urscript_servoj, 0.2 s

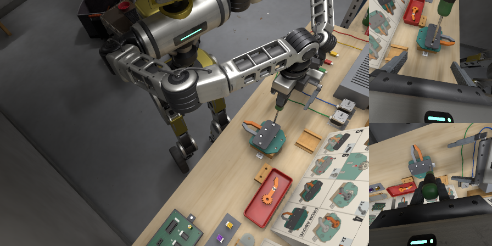R joints 103 -11 -90 70 -77 91 63, 395 140 235, 1 1 -100, -32 95 1, 29. L joints 82 87 -106 122 -57 35 -64, 364 225 119, 26 -72 -65, -94 -34 0, 110. Torso joints 463. Base. Camera 661 -258 881, -49 14 -86, 50 85 -15
servoj([1.7969, -0.1985, -1.5787, 1.2182, -1.3509, 1.5857, 1.0968]) # right
rq_move(188) # right
servoj([1.4361, 1.5247, -1.8508, 2.1230, -0.9876, 0.6113, -1.1181]) # left
rq_move(0) # left
set_torso([0.463])
set_base([0.000, 0.000, 0.0000])

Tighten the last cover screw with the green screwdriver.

servoj([1.7745, -0.2017, -1.5515, 1.2118, -1.3757, 1.6071, 0.5755]) # right
rq_move(255) # right
